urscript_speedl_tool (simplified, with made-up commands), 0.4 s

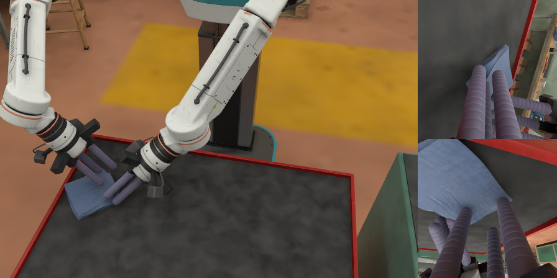R -252 781 641, 50 87 -2, -66 40 64, 40. L -218 782 573, -72 64 -27, -55 -76 -34, 13. Camera 1766, 0 72 69, 100 0 0

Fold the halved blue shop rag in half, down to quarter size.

right: speedl(in_tool([-0.005, -0.007, -0.015, 0.01, -0.05, 0.07]), a=5)
right: rq_move(167)
left: speedl(in_tool([0.000, 0.002, -0.001, 0.00, 0.00, 0.00]), a=5)
left: rq_move(226)
